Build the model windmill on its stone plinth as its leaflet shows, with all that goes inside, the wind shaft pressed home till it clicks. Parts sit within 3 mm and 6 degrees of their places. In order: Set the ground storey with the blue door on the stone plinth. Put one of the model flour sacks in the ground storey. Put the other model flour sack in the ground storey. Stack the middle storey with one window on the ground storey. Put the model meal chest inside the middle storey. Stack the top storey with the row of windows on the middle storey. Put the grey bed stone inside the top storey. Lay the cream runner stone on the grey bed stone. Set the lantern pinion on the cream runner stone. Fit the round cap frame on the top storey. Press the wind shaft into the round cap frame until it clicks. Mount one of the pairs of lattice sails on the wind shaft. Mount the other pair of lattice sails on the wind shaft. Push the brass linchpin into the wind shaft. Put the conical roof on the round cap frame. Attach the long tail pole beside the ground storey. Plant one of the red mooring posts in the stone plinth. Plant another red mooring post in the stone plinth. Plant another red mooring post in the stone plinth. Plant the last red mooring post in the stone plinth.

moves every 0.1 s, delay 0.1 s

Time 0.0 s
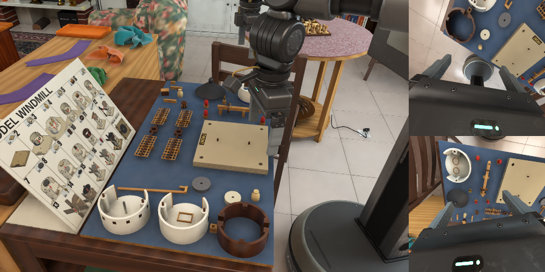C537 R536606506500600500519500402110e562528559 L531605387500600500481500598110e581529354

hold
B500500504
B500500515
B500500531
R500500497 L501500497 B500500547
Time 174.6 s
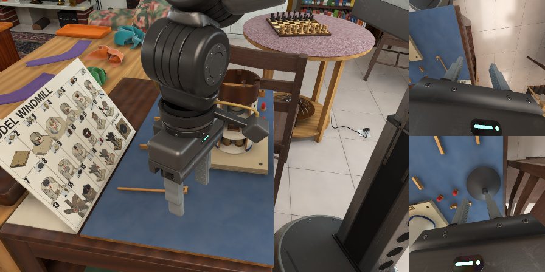C537 R504634532503600499516500599038e541525559 L494591331500600500450500413060e554501327

R505515505
R501508501
hold
hold
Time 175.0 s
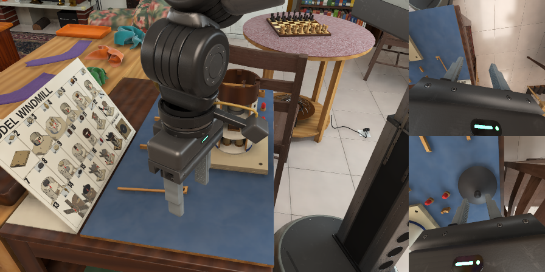C537 R507641535500600500516500599038e543529561 L494591331500600500450500414060e554501327

R501500500
hold
hold
hold
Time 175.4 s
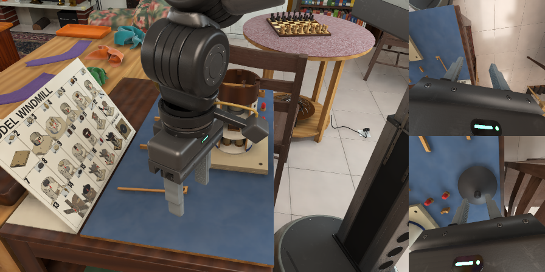C537 R507641535500600499516501599038e543529561 L494591332500600500450500414060e554501327

R501506500
R503514500
R504521501
R502523501
R501518500
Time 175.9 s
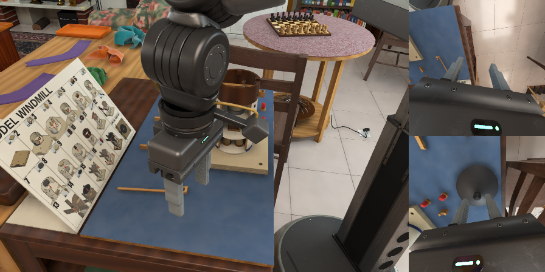C537 R508646535500600499516501599038e542531560 L494591331500600500450500414060e554501327

R500511500
R500505500
hold
hold
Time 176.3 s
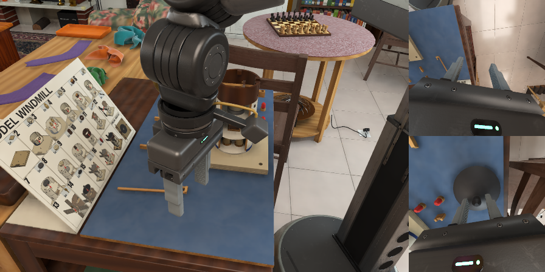C537 R508651535500600499516501599038e541535558 L494591331500600500450500414060e554501327

hold
R500499500501500500462
hold
hold
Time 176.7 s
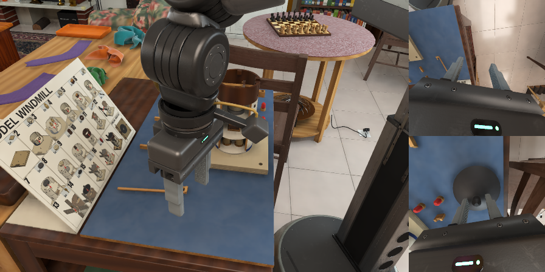C537 R508651535500600500516500599037e541535558 L494591332500600500450500414060e554501327

hold
hold
hold
R500498500
R501488498
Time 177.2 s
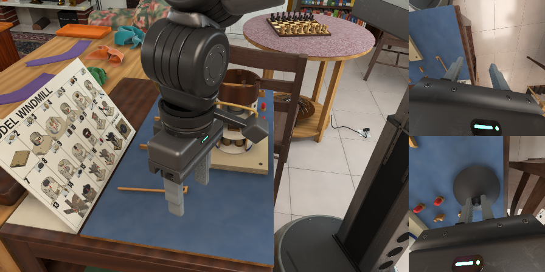C537 R508651535500600500516500599019e541535558 L494591332500600500450500414060e554501327

R503475494499498500500
R508463485500493500500
R513455476500488500500
R515451470501486500500
